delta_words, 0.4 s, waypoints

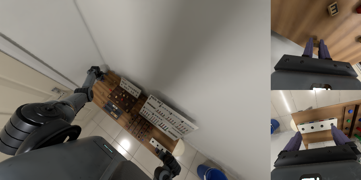R 207 832 -212, 0 100 0, -80 0 60, 94. L -377 935 487, 0 100 0, -17 0 -99, 21. Base. Head 37 69. Camera 971, 0 93 36, 100 0 0

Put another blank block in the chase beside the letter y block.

R right 0 L right 14 up 36 near 52 tipnear 2 cw 30 tipleft 1 close 8 B500500500 E500500
